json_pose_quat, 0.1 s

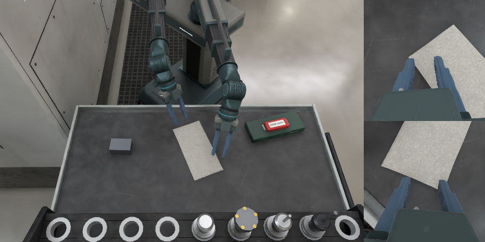R 513 472 49, 10 54 -84, 99 -9 6, 40. L 531 690 64, 56 31 -77, 54 -84 5, 27. Camera 970 926 996, -40 -39 -83, -70 71 0
{"right": {"position": [0.513, 0.472, 0.049], "rotation": [0.168, -0.703, -0.652, -0.229], "gripper": 0.040}, "left": {"position": [0.531, 0.690, 0.064], "rotation": [0.070, -0.901, -0.272, -0.330], "gripper": 0.027}}

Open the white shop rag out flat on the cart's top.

{"right": {"position": [0.488, 0.507, 0.037], "rotation": [0.161, -0.609, -0.757, -0.174]}, "left": {"position": [0.525, 0.725, 0.065], "rotation": [0.074, -0.919, -0.199, -0.333], "gripper": 0.014}}
